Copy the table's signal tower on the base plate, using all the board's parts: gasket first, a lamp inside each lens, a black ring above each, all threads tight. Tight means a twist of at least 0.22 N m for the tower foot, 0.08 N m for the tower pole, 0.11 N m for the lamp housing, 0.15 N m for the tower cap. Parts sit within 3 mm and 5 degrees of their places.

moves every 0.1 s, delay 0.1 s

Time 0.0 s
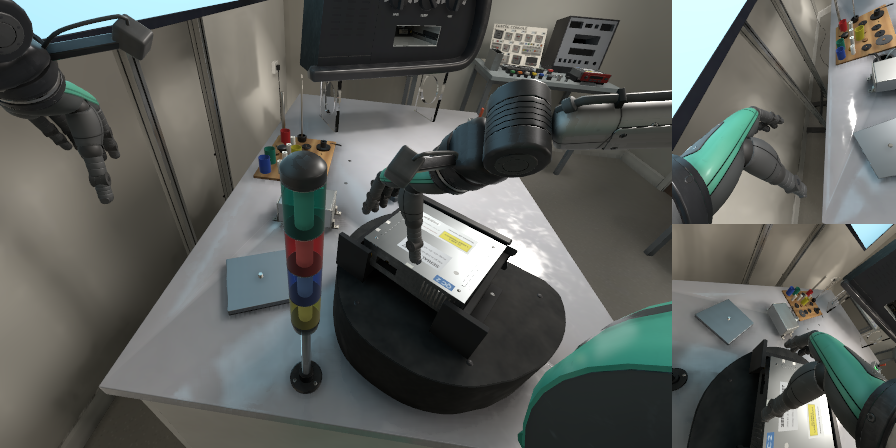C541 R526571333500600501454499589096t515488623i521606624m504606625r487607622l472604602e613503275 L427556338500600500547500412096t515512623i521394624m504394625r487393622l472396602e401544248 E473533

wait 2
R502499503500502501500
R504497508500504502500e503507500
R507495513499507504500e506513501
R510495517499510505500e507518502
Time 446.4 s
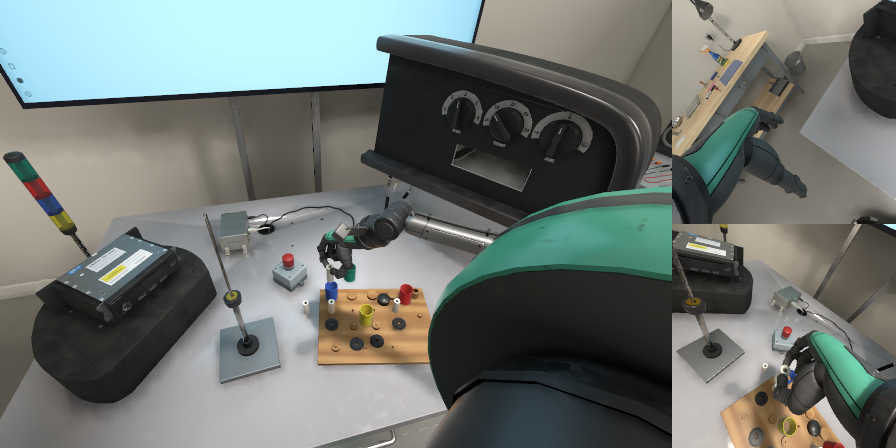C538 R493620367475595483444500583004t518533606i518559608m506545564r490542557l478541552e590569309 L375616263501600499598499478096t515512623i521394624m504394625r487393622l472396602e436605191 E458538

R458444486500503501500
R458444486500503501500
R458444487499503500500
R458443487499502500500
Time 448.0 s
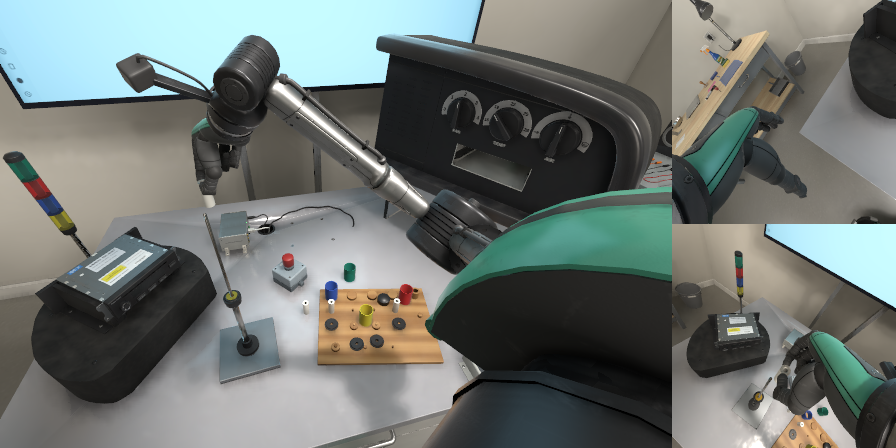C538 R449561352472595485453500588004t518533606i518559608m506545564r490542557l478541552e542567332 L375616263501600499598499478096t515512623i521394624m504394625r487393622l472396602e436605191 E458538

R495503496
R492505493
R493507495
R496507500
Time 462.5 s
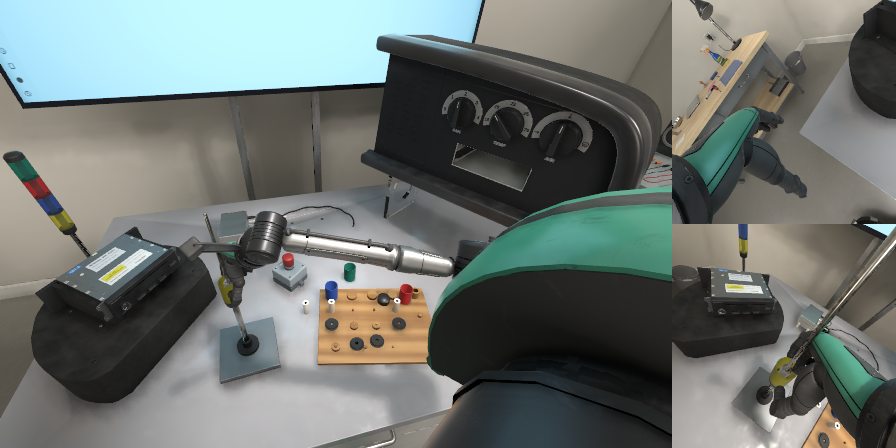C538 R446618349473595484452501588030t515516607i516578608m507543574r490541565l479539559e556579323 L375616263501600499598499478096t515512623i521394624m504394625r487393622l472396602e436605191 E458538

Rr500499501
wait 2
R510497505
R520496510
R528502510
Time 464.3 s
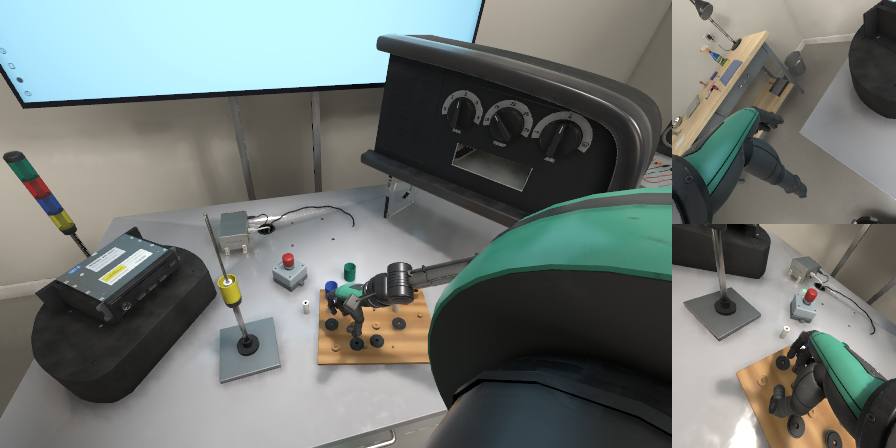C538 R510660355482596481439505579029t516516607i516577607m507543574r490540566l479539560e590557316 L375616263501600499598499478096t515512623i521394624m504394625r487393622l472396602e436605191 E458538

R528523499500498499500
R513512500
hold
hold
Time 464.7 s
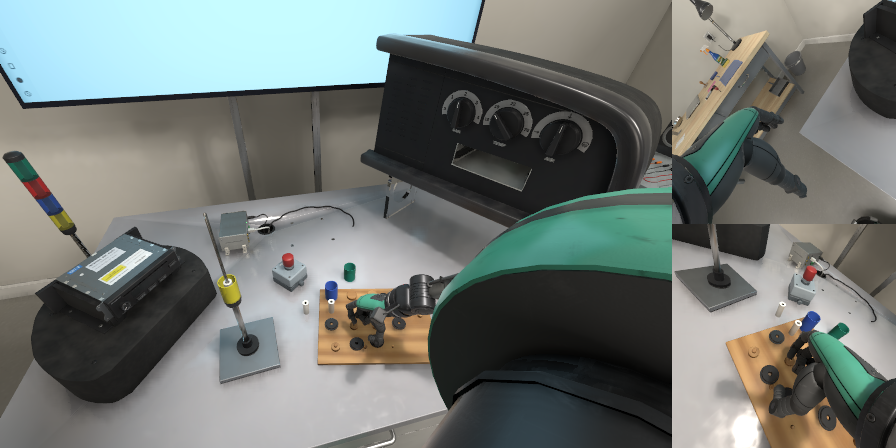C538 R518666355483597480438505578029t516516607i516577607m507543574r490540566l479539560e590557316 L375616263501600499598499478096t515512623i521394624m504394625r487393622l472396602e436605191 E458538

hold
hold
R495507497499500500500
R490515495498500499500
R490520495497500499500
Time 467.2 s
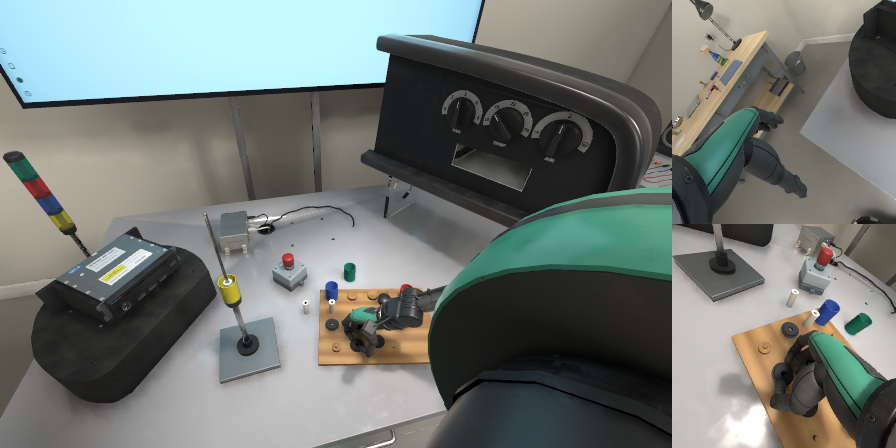C538 R514677352484596476438509578017t517523607i517567608m507544567r490540560l479540554e585566317 L375616263501600499598499478096t515512623i521394624m504394625r487393622l472396602e436605191 E458538

R500491500
R498482500m500501498r500501499l500501499
R491471500500501500500
R482462500500502501500
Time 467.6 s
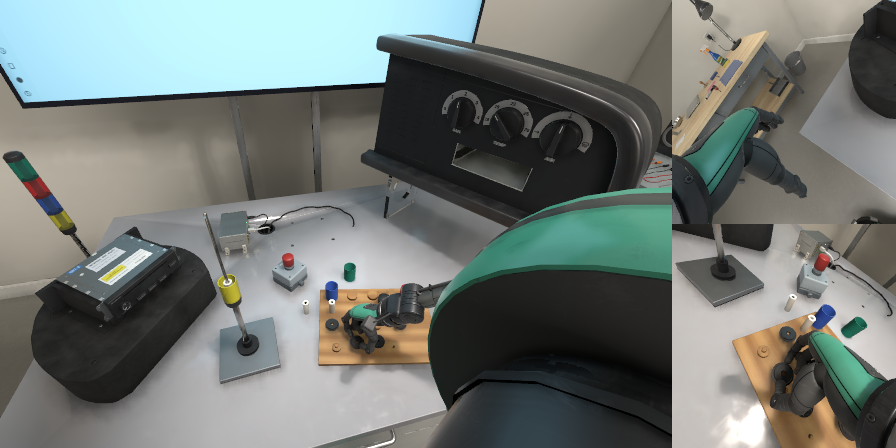C538 R513670352484596476439509578017t517523607i517567608m507544564r490541558l478541553e587562317 L375616263501600499598499478096t515512623i521394624m504394625r487393622l472396602e436605191 E458538

R473453500500502501500
R468447500501502501500
R466444500501502501500
R466444500500502502500
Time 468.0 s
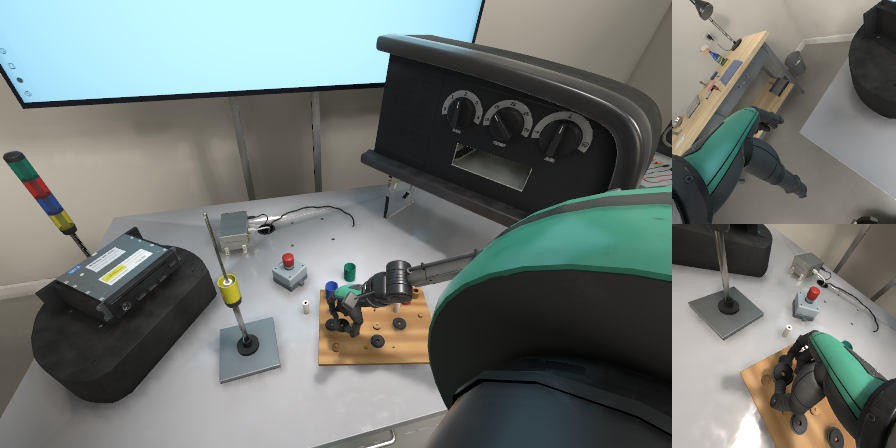C538 R501650352482596478441507580017t517523607i517567608m507545564r490542558l478541553e590554318 L375616263501600499598499478096t515512623i521394624m504394625r487393622l472396602e436605191 E458538

R466443501500503502500
R467443501501503502500
R467444501501503501500e496493506
R468444502501503501500
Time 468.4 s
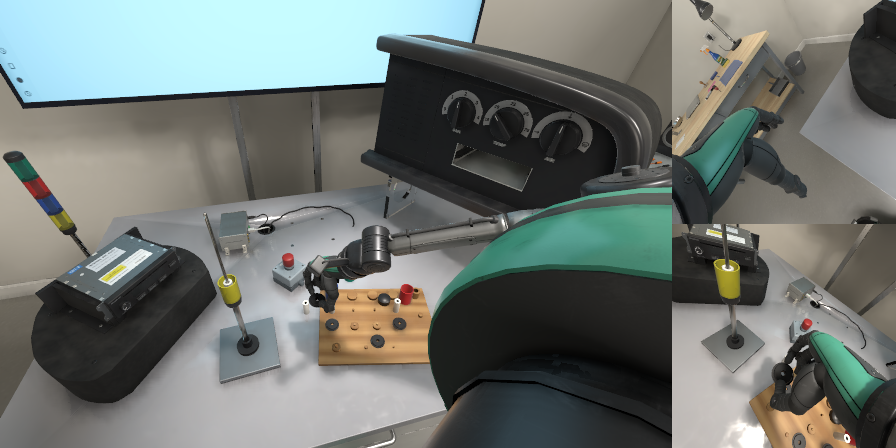C538 R487627353479596480444505583017t517523607i517567608m507545564r490542558l478541553e588549321 L375616263501600499598499478096t515512623i521394624m504394625r487393622l472396602e436605191 E458538

R468443502500503502500
R468443501500502502500
R467443501501502502500
R467443501501503501500
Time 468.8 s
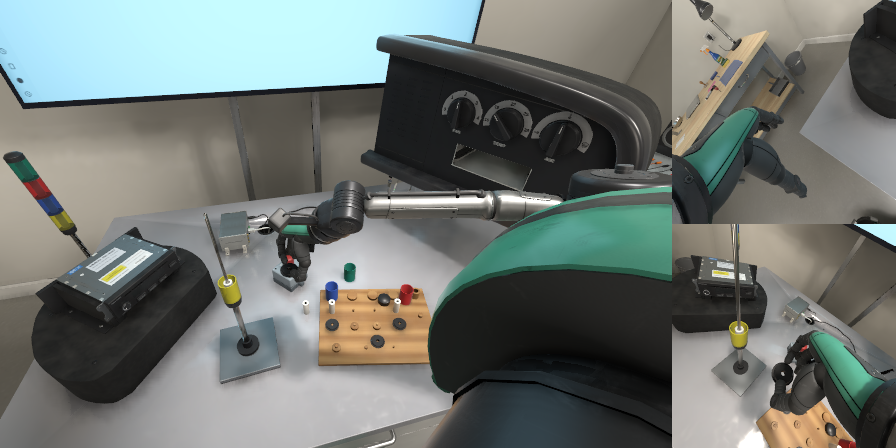C538 R474603353476595482448503585017t517523607i517567608m507545564r490542558l478541553e583553324 L375616263501600499598499478096t515512623i521394624m504394625r487393622l472396602e436605191 E458538

R467444500501503501500
R466444500501502501500
R465446500501502501500
R466449500501502501500
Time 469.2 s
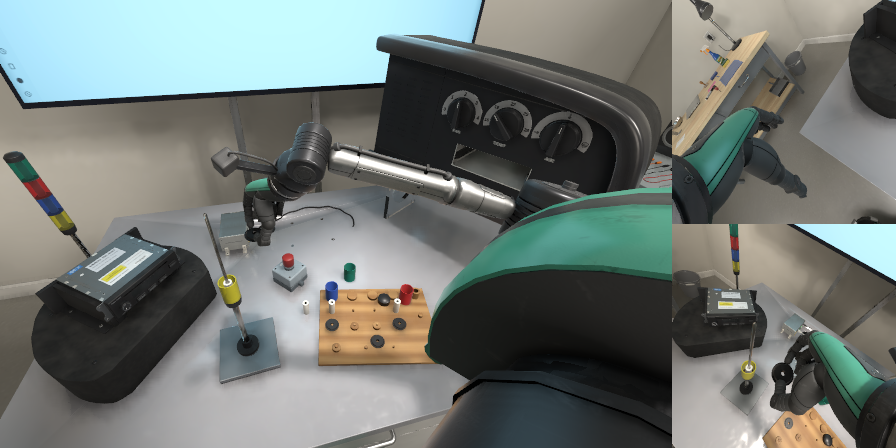C538 R462583353474595484450501587017t517523607i517567608m507545564r490542558l478541553e572559328 L375616263501600499598499478096t515512623i521394624m504394625r487393622l472396602e436605191 E458538

R471461499501502501500
R478475499
R488488499
hold
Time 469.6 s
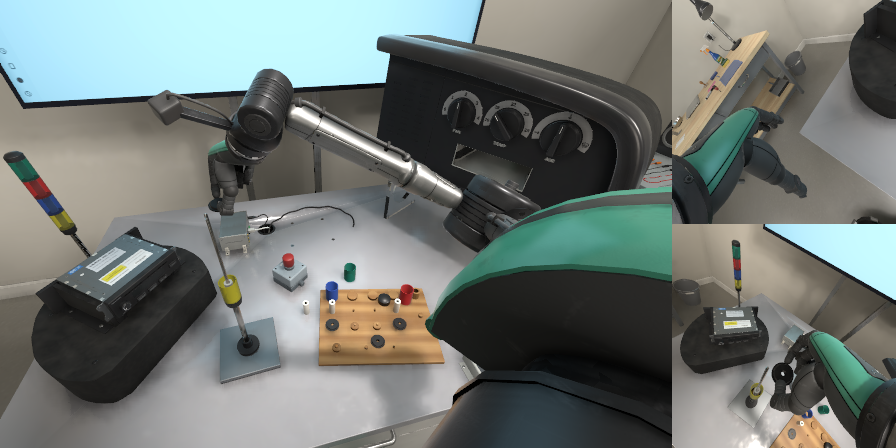C538 R452569353473595485452500588017t517523607i517567608m507545564r490542558l478541553e554561334 L375616263501600499598499478096t515512623i521394624m504394625r487393622l472396602e437605191 E458538

hold
hold
hold
hold
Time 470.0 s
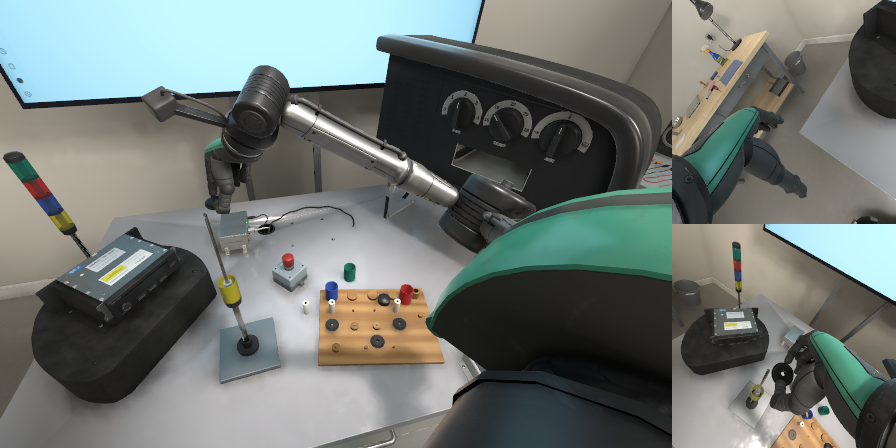C538 R451569353473595485452500588017t517523607i517567608m507545564r490542558l478541553e553561334 L375616263501600499598499478096t515512623i521394624m504394625r487393622l472396602e436605191 E458538

R494501497
R490501494e491499502
R488502493
R490503494
R493505497
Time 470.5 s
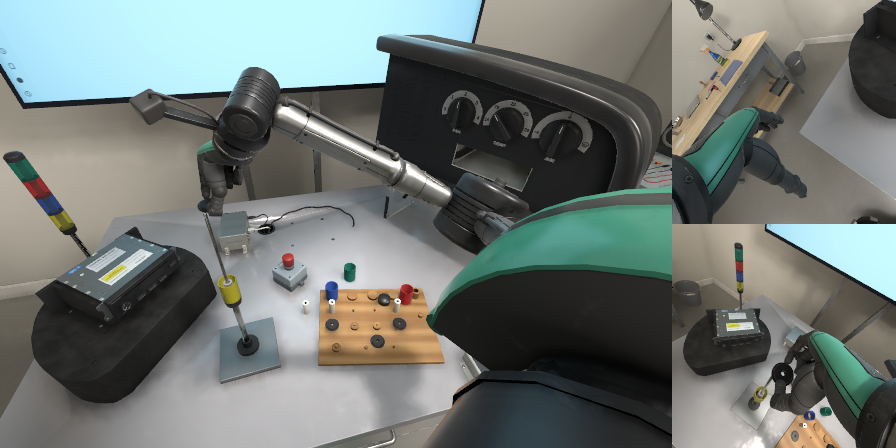C538 R448570351473595485452500588017t517523607i517567608m507545564r490542558l478541553e550562334 L375616263501600499598499478096t515512623i521394624m504394625r487393622l472396602e436605191 E458538

R497507501
R499509502
R500511501
R500520500
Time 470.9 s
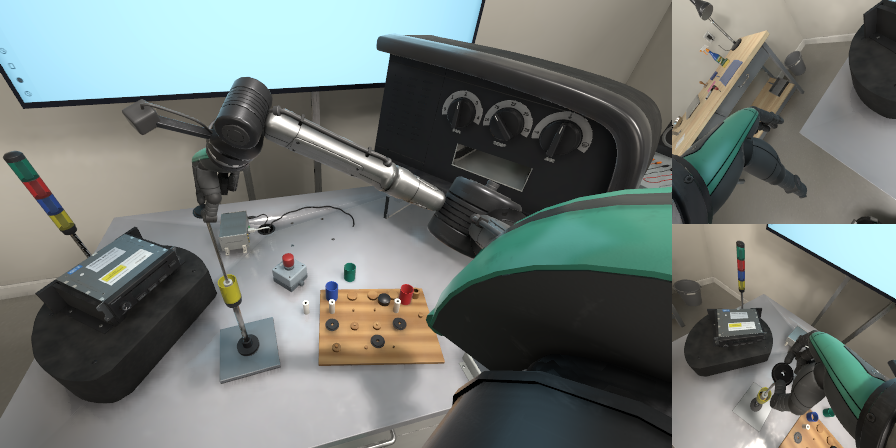C538 R446573351473595485452500588017t517523607i517567608m507545564r490542558l478541553e550563334 L375616263501600499598499478096t515512623i521394624m504394625r487393622l472396602e436605191 E458538

R499531500
R499545500
R500555500
R501562499
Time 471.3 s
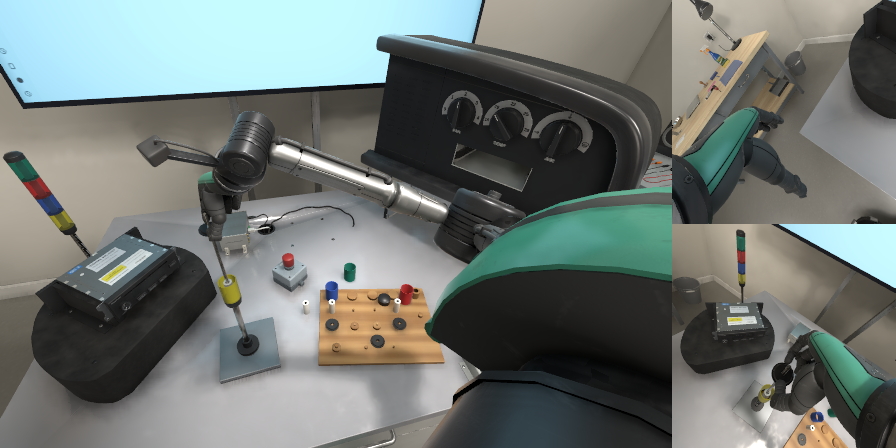C538 R446587351473595485452500588017t517523607i517567608m507545564r490542558l478541553e554568331 L375616263501600499598499478096t515512623i521394624m504394625r487393622l472396602e436605191 E458538

R501561500
R500551499e506512491
R500537499
R500523500
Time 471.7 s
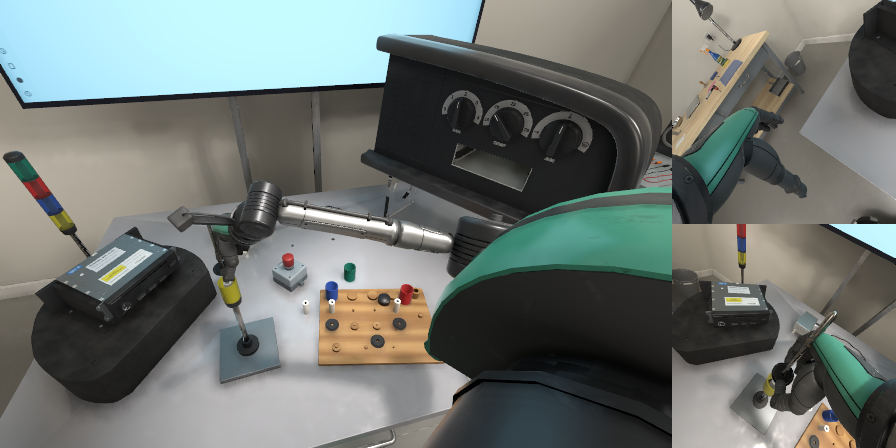C538 R446610351473595485452500588017t517523607i517567608m507545564r490542558l478541553e556574327 L375616263501600499598499478096t515512623i521394624m504394625r487393622l472396602e436605191 E458538

R500515500
R500507500
Rt498502499i501494498r499501499
hold
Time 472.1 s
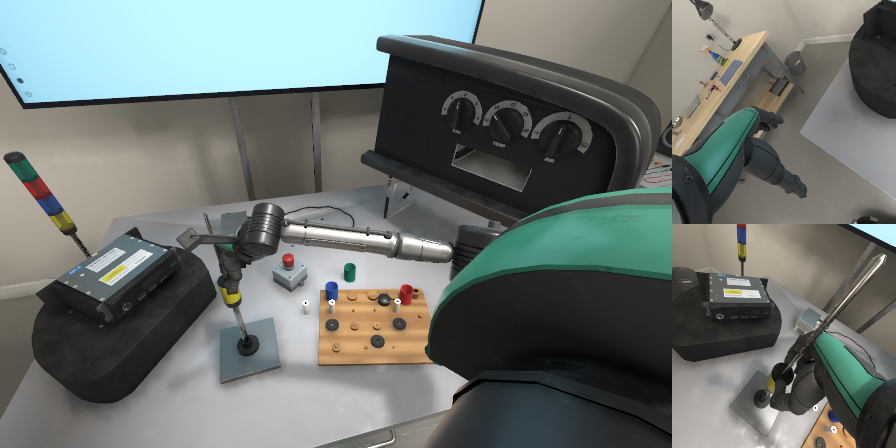C538 R446615351472595485452500588017t517523606i517567608m507545564r490542558l478541553e556575326 L375616263501600499598499478096t515512623i521394624m504394625r487393622l472396602e436605191 E458538

hold
Rt499501500i501497499
R500501500t501500500i500500499r501500500
Rt500499500i500501500
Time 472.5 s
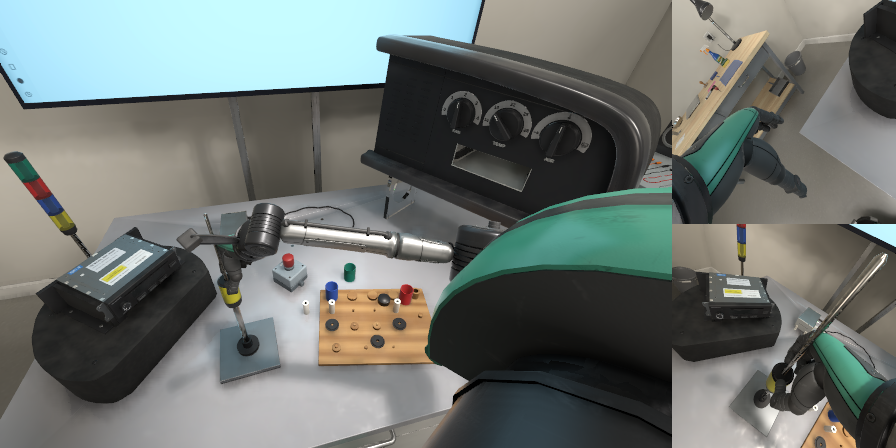C538 R446615351473595485452500588017t518524606i517567608m507545564r490542557l478541553e556575326 L375616263501600499598499478096t515512623i521394624m504394625r487393622l472396602e436605191 E458538

Rt500498500i500502500
Rt499497500i499503500
Rt499496501i499503500
Rt497490503i498509499m500499504r499499502l500499502
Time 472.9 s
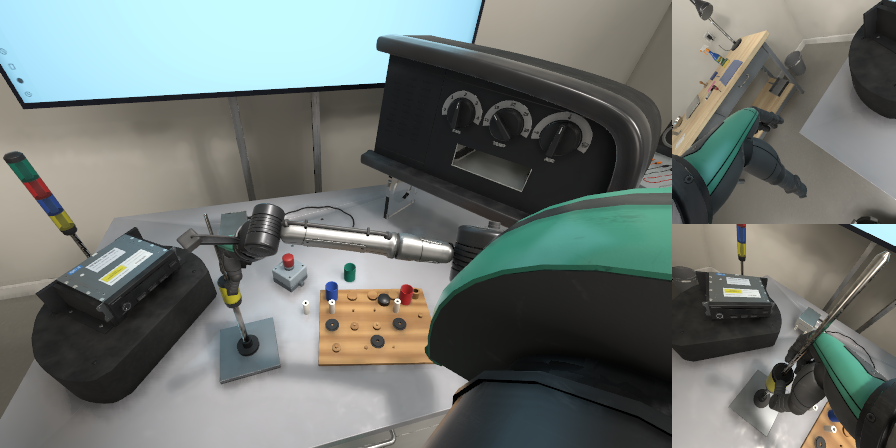C538 R446615351473595485452500588021t517521606i517570608m507545564r491542557l478541553e556575326 L375616263501600499598499478096t515512623i521394624m504394625r487393622l472396602e437605191 E458538

Rt497488504i499509500m500500506r499500504l501498503
Rt497489504m500499507r500499503l501498503
Rt500498500m500500505r500500502l501499503
Rt501504498m500500504r500500502l500500502
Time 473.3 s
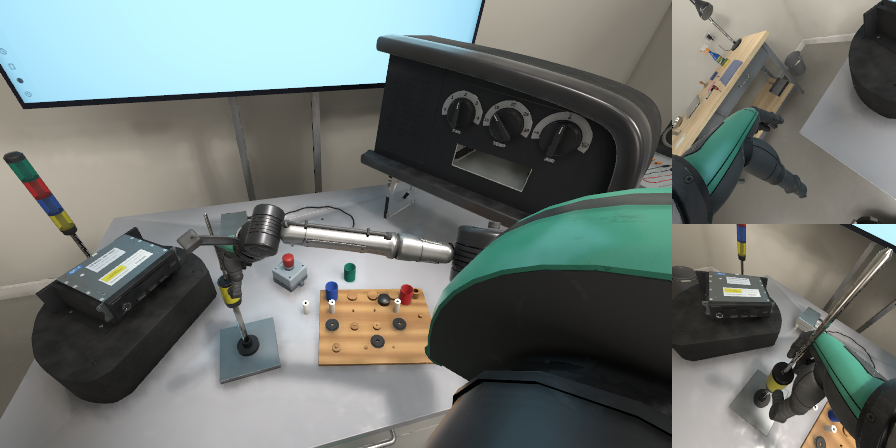C538 R446615351473595485452500588036t515510610i516579608m507543572r490541561l479539556e556575326 L375616263501600499598499478096t515512623i521394624m504394625r487393622l472396602e437605191 E458538

Rt501505498r500500502l500500502
Rr500500502l500500502
R500498500r500500502
R505497502r500500502l500500501
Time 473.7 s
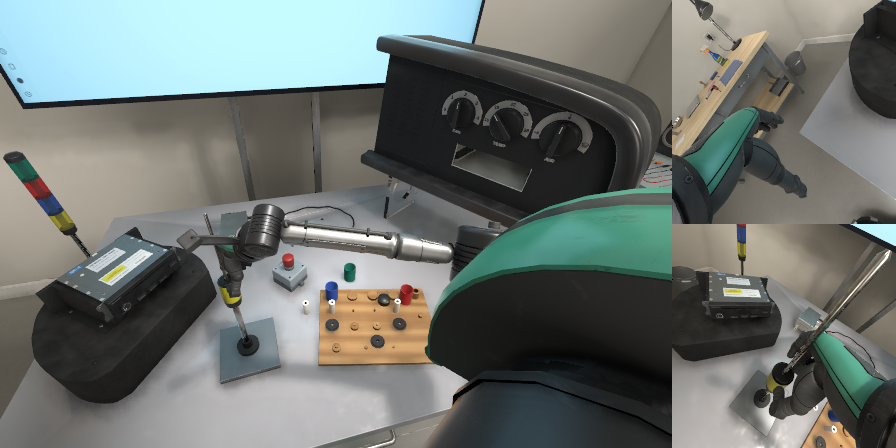C538 R446615351473595485452500588031t516515608i516579608m507544574r490541564l479539559e556575326 L375616263501600499598499478096t515512623i521394624m504394625r487393622l472396602e437605191 E458538

R514495507
R521499512r500499501
R522508515r500499501
R524522518500498500500t501505499i501494500
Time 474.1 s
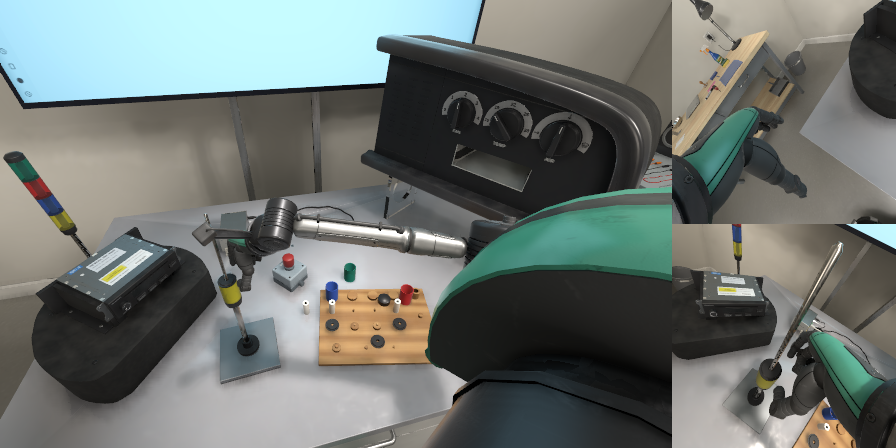C538 R453615355473595485452500588031t516515608i516579608m507544574r490540566l479539559e562572326 L375616263501600499598499478096t515512623i521394624m504394625r487393622l472396602e436605191 E458538

R527537522500496500500t501510499i501489500
R530547525500495500500t500501500i500498499m500500499l500501500
R532551526500494500500t500500499i500498499m499500500
R533550527500494500500t500501499i500497499
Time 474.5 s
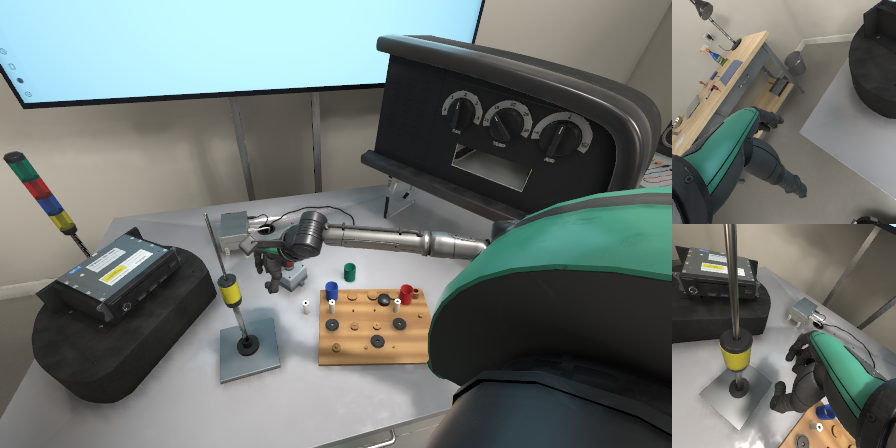C538 R464633365474595483446500584024t516519607i516573608m506544574r490540566l478539559e569571324 L375616263501600499598499478096t515512623i521394624m504394625r487393622l472396602e437605191 E458538

R534549528500494500500i501495500m500500501
R534548528500495500500t500503500
R533547528500496500500t500501500i500499500
R528541524501497500500t500503499i500497499m500500498r500500498l501500499
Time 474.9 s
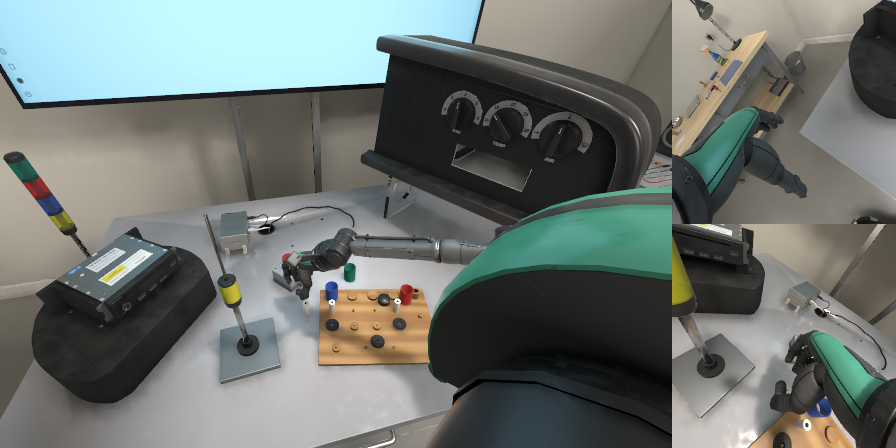C538 R478653376475595481440501580018t516523606i517568607m506544574r490540566l478539559e569572323 L375616263501600499598499478096t515512623i521394624m504394625r487393622l472396602e436605191 E458538

R520532517501498500500t501501500i499500500m500499500r499500500l501500501
R511521508t500501500i500498500m500500499r500500499l501500500e492505500
R505509503t501501501i500501501m500500501r500500501l500500501
Rt500501500
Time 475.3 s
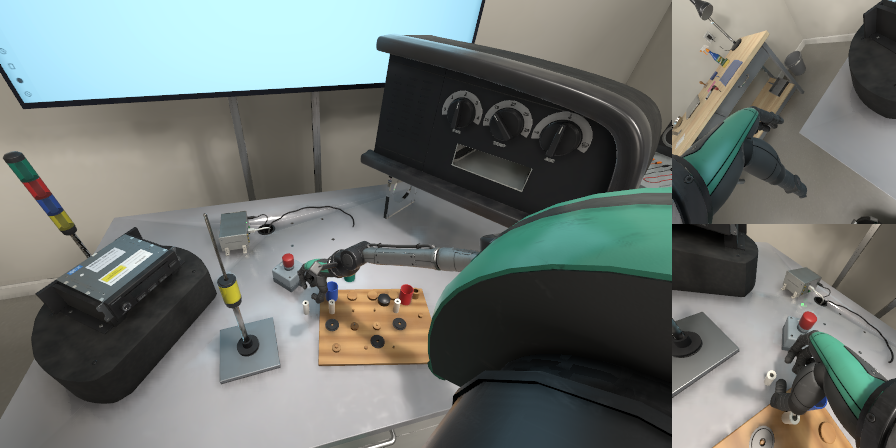C538 R483662381476595481438500579016t517525606i517567607m506543573r490540565l479539559e565575323 L375616263501600499598499478096t515512623i521394624m504394625r487393622l472396602e436605191 E458538

hold
hold
hold
R494511496
R489522492
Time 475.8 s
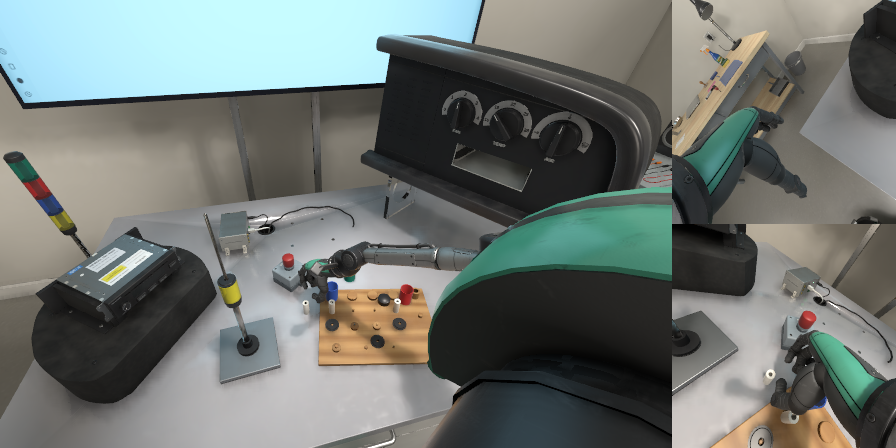C538 R483662381476595481439500579015t517525606i517568608m506543574r490540566l479539560e565576323 L375616263501600499598499478096t515512623i521394624m504394625r487393622l472396602e436605191 E458538

R490526492
R496520497
R499511500
R500504500
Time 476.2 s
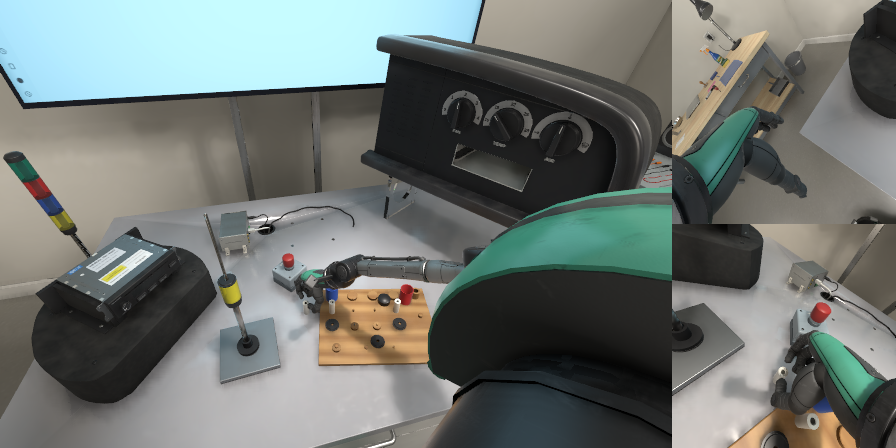C538 R480671379476595481438500579015t517525606i517568608m506543574r490540566l479539560e559581321 L375616263501600499598499478096t515512623i521394624m504394625r487393622l472396602e437605191 E458538

hold
Rt500503500i500497500
Rt500505500i500495500
Ri501495500
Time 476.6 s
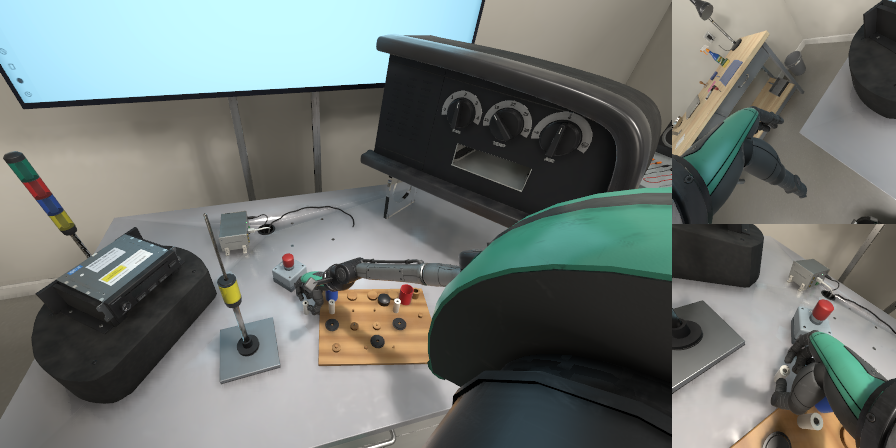C538 R480672379476595481439500579012t517528606i517566608m506543574r490540566l479539560e559581321 L375616263501600499598499478096t515512623i521394624m504394625r487393622l472396602e436605191 E458538

Ri501495500
Rt501502500i501495500
Ri500495500
Ri500498500
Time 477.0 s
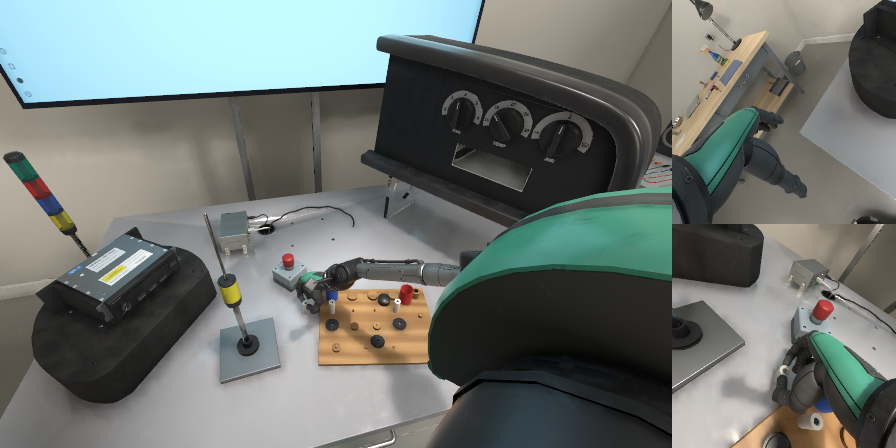C538 R480672379476595481439500579006t518531607i518560608m506543574r490540566l479539560e559581321 L375616263501600499598499478096t515512623i521394624m504394625r487393622l472396602e436605191 E458538

Rt500501499i500498498m500500499r500500499l500500499
Rt500503498i501497497m500500497r500500497l500500497
hold
Rt500503499i501495499m500500497r500500497l501500497
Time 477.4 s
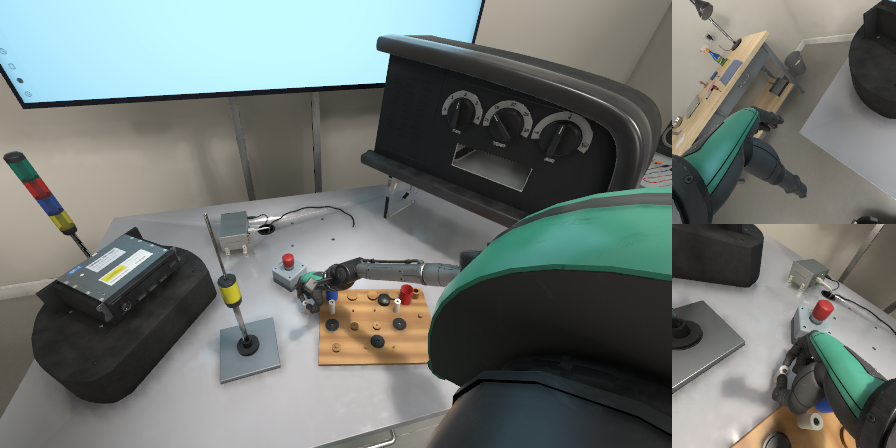C538 R480672379476595481439500579005t518532606i519560607m506543572r490540564l478539557e559581321 L375616263501600499598499478096t515512623i521394624m504394625r487393622l472396602e437605191 E458538

Rm500500497r500500497
Rt499502499m500500497l501501498
R500498500m500500497r500500497l500500498
R500491500
